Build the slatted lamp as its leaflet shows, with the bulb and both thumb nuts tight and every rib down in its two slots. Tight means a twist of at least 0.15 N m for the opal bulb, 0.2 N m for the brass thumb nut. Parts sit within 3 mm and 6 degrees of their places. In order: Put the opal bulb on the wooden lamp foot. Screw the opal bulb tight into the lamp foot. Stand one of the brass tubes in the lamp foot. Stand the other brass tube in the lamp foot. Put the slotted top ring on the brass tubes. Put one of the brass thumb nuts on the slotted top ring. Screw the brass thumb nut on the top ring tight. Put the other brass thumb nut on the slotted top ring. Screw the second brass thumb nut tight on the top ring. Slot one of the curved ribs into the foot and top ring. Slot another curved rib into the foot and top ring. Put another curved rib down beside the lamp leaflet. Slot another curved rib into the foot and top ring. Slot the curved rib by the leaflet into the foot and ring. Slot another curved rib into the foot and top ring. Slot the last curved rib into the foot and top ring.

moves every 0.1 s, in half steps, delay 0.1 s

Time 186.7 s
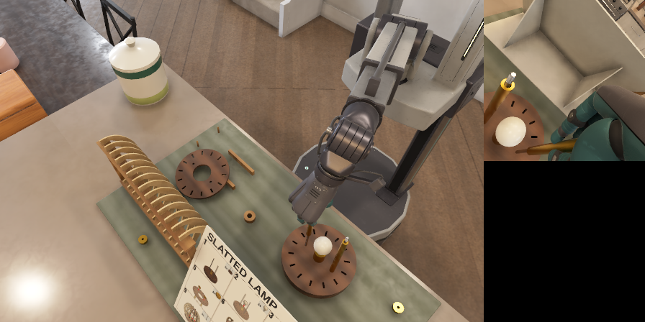C554 R534690345509598519430520431000t516537623i524556621m505546620r492528564l483531556e557641378

R500512500
R500510500
R500512500
R500512500
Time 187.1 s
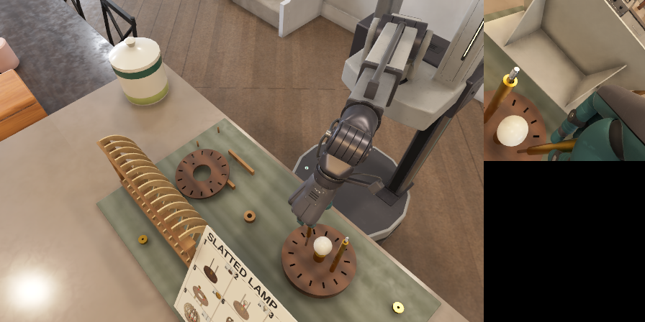C554 R534692345509598519430520431000t516537623i524556621m505546620r492528564l483531556e557643379

R500512500
R500512500
R500514500
R500512500
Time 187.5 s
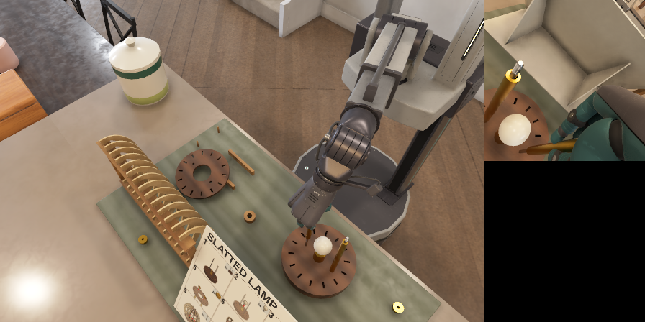C554 R534694345509598519430520431000t516537623i524556621m505546620r492528564l483531556e557645379

R500512500
R500512500
R500512500
R500512500
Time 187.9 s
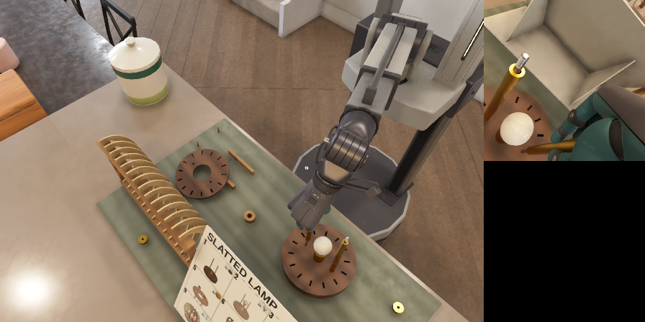C554 R534697345509598519430520431000t516537623i524556621m505546620r492528564l483531556e557647379

R500512500
R500512500
R500512500
R502512500
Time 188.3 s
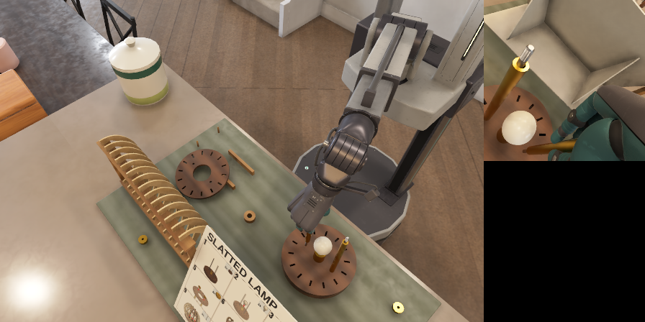C554 R534700345509598519430520431000t516537623i524556621m505546620r492528564l483531556e557650379

R502512500
R500510500
R500506500
hold
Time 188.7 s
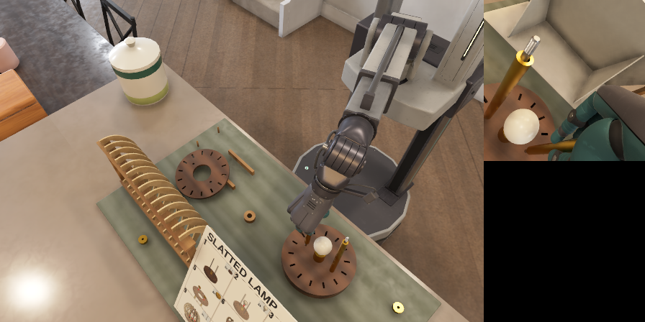C554 R534701345509598519430520431000t516537623i524556621m505546620r492528564l483531556e557651379

hold
R498500500500500500500
hold
hold
hold
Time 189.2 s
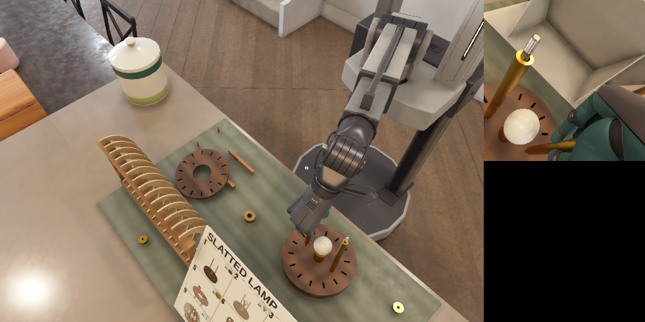C554 R534701345509598519430520431000t516537623i524556621m505546620r492528564l483531556e557651379

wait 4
Rt501510496m500497498
Rt500505499i499496499m500499499r500500499
Rt500499500i500501500m500501500r500501500
Rr499500500
Rm500501500r500500499
Rt500499500i500501500m500501500r500500499
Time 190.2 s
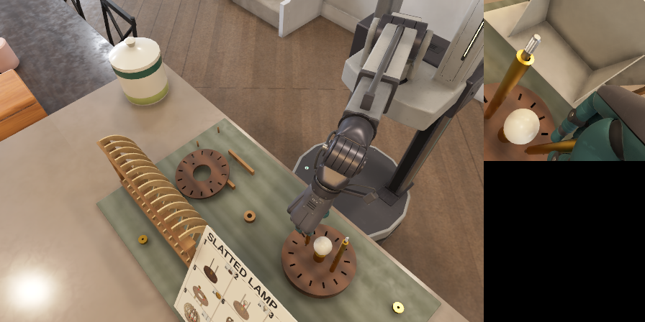C554 R534701345509598519430520431002t516535623i524558622m505547620r492529564l483531556e557651379

Rt500498499i500501500m500502500
Rt500494499i500505501m500509501r500500502l500500502
Rt500491499i500510501m500518502r499501507l500499505
Rt499488499i499513500m501524501r499501506l499501507
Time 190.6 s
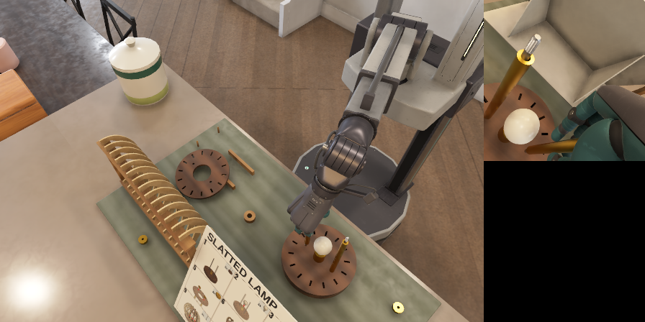C554 R534701345509598519430520431019t516529622i524565623m505560622r492529568l483530559e557651379

Rt499492500i499508500m502520501l499501510
R496500502t499498500i499503500m501507501r500502505
Rm501499501r500502505l500501504
Rr500501503l501501502
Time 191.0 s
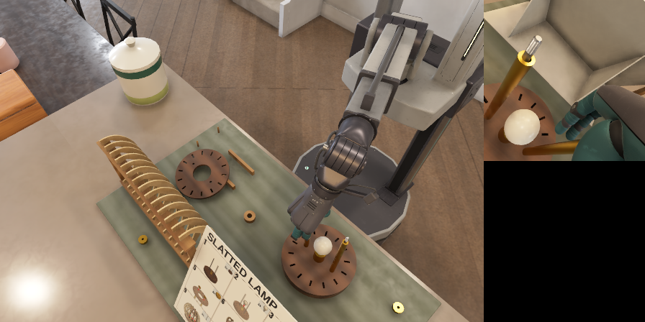C554 R534701345509598519430520431032t515524622i523571623m506572623r492531574l482531567e557651379

Rr499501503l501501502
Rl500501502
Rr500500502
Rl500500502
R498490502
R498476502500500502500
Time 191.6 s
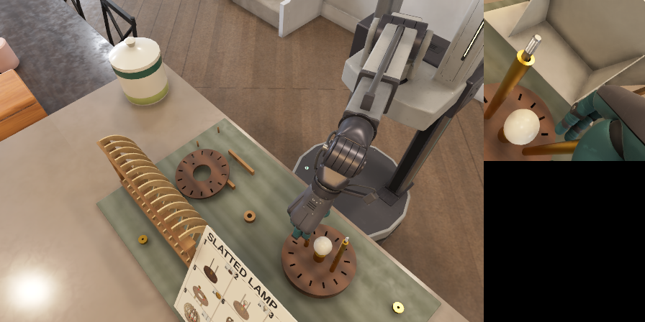C554 R534701345509598519430520431031t515525622i523571623m506570623r491531578l482532570e557651379

R496460502
R494448503
R492442503
R494442501
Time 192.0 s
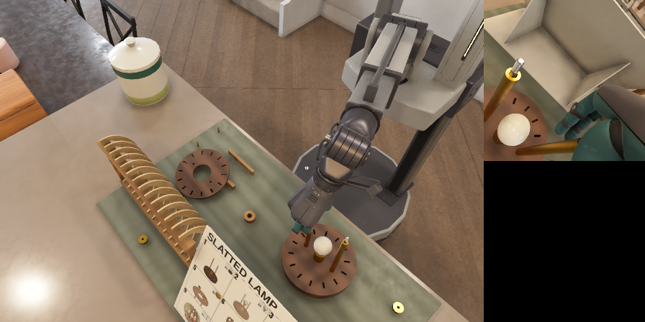C554 R533691345508598519430519431031t515525622i523570623m506570623r492531578l482532570e557642379

R496442498
R498440498
R496442498
R494444499
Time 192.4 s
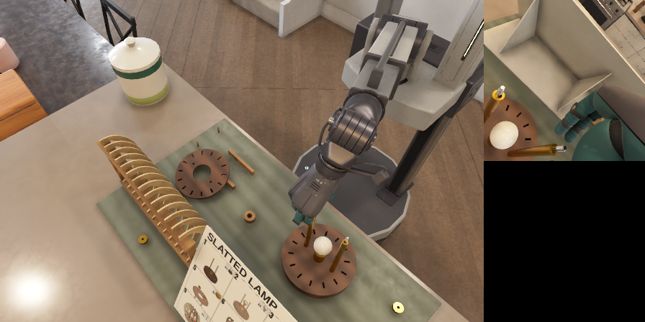C554 R533677344508598519430519431031t515525622i523570623m506570623r492531578l482532570e557632378

R494454499
R498468502
R498482502
R498492502
